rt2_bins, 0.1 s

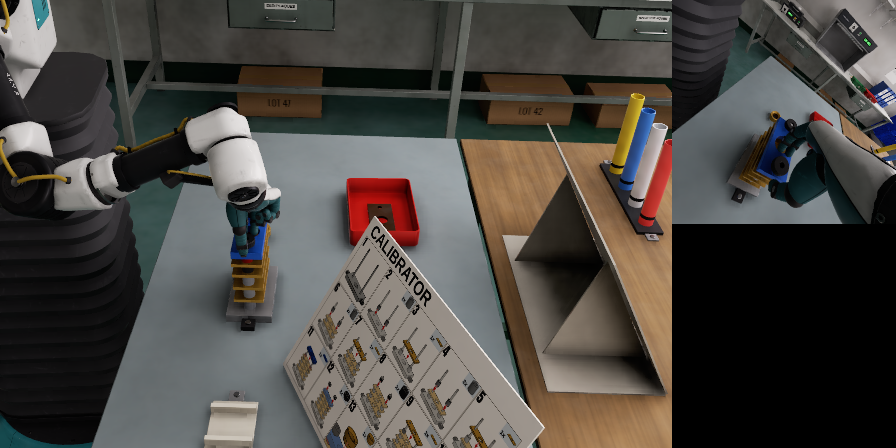R 446 -391 968, 0 1 -100, 14 99 1, 42, tips 15 18 124, 24 75 125, 6 76 125, -10 40 66, -22 39 59. Base. Camera 498 -1347 1683, 8 81 -58, 100 -8 3

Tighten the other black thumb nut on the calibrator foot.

0 128 128 128 128 128 130 144 128 128 128 128 128 128 128 128 128 128 128 128 128 128 128 128 128 128
